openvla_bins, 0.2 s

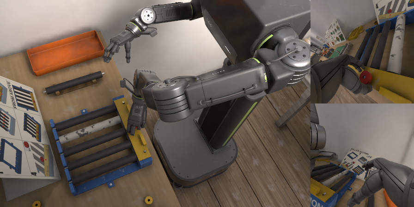R -143 -165 1128, -23 91 33, -74 6 -67, 81, tips 13 -11 103, 20 89 104, 5 89 105, -8 33 56, -18 33 50. L -82 81 1120, -6 48 87, 23 -85 48, 44, tips 13 -11 105, 20 -68 106, 5 -67 105, -8 -34 55, -18 -33 50. Base. Camera 1905, 7 -48 -88

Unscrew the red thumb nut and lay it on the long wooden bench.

128 128 128 128 128 128 255 128 128 128 128 128 128 128 128 128 128 128 128 128 128 128 128 128 128 124 152 172 140 128 128 128 128 128 128 128 128 128 128 128 128 128 128 128 128 128 128
